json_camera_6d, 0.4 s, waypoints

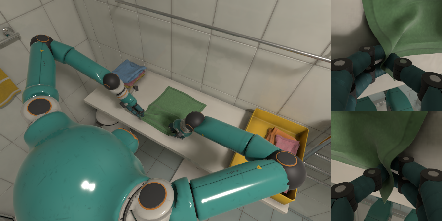R 42 101 892, -28 26 93, 80 59 7, 0, tips 0 -4 146, 12 4 148, -12 4 148. L -127 19 960, 46 62 64, 72 17 -67, 0, tips 0 5 146, 12 -4 147, -12 -3 147. Base. Camera 1667, -2 -61 -79
{"right": {"position": [0.042, 0.101, 0.892], "rotation": [0.526, -0.765, 0.372, 0.805, 0.589, 0.074], "gripper": 0.000, "thumb": [0.000, -0.004, 0.146], "index": [0.012, 0.004, 0.148], "middle": [-0.012, 0.004, 0.148]}, "left": {"position": [-0.127, 0.019, 0.960], "rotation": [0.521, -0.770, 0.367, 0.721, 0.167, -0.672], "gripper": 0.000, "thumb": [0.000, 0.005, 0.146], "index": [0.012, -0.004, 0.147], "middle": [-0.012, -0.003, 0.147]}, "base": [0.000, 0.000, 0.000]}

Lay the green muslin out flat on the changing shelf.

{"right": {"position": [0.032, 0.119, 0.890], "rotation": [0.534, -0.725, 0.435, 0.787, 0.614, 0.058], "gripper": 0.000, "thumb": [0.000, 0.013, 0.137], "index": [0.012, -0.010, 0.141], "middle": [-0.012, -0.011, 0.141]}, "left": {"position": [-0.136, 0.038, 0.958], "rotation": [0.528, -0.733, 0.430, 0.738, 0.145, -0.659], "gripper": 0.000, "thumb": [0.000, -0.012, 0.137], "index": [0.012, 0.010, 0.141], "middle": [-0.012, 0.010, 0.141]}, "base": [0.000, -0.001, 0.000]}
